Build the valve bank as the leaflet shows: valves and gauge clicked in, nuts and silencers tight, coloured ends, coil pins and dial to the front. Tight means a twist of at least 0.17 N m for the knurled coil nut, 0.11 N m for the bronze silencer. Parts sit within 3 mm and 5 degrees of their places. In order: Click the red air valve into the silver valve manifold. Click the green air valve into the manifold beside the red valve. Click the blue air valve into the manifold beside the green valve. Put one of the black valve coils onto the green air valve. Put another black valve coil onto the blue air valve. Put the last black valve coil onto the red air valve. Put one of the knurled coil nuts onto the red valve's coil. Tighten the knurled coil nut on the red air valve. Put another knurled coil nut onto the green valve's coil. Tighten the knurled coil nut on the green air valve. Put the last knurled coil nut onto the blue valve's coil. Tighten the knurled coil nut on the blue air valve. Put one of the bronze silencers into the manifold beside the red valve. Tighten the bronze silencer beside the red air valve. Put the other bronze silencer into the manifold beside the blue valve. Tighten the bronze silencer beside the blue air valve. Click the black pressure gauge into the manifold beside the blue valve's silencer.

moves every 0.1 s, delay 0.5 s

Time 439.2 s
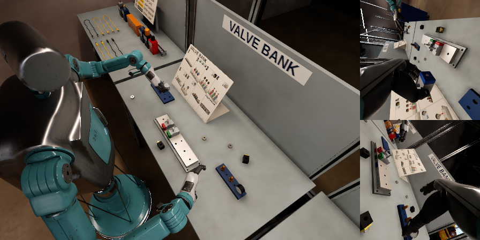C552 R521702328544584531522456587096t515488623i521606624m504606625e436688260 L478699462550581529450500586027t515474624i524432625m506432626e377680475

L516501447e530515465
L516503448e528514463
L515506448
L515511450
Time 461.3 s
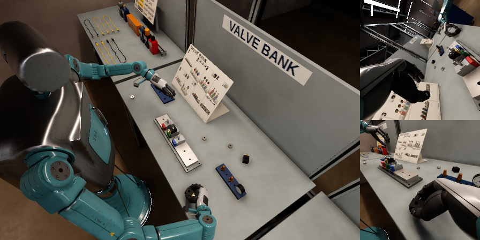C552 R514739329446574539559500581023t516529624i524566625m506566625e462681275 L486702453554584496436544563034t515478624i524429625m507428626e376681475

R500499500e507488495
R500492500500501500500e502490491
R500484500500502499500
R499479503500508499500
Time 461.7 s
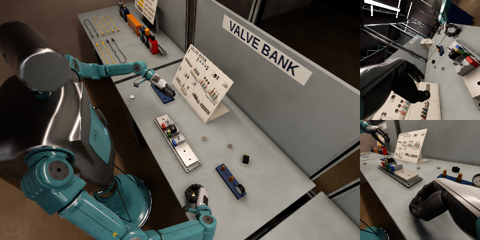C552 R514739329446574540559500581022t516529624i524566626m506566625e466674271 L486702453554584496436544563034t515478624i524429625m507428626e376681475

R497478507500514500500
R495480513500518500500
R494484519500519500500
R494486522501520500500
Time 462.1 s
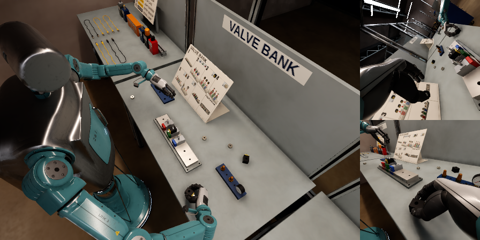C552 R514737329447574540560500580022t516529624i524566626m506566625e467670267 L486702453554584496436544563034t515478624i524429625m507428626e376681475

R494487522501519500500
R495490518501516500500
R497493513500512500500
R497495510501509501500
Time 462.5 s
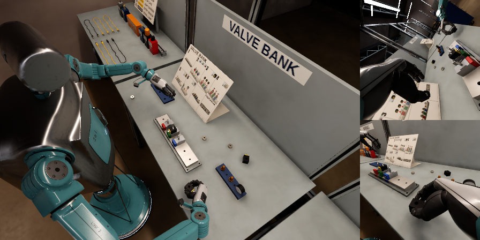C552 R513728334457575550576500565022t516529624i524566626m506566625e462664255 L486702453554584496436544563034t515478624i524429625m507428626e376681475

R496495510501507501500
R494495513500508501500
R495493517500512500500
R496492518500515500500
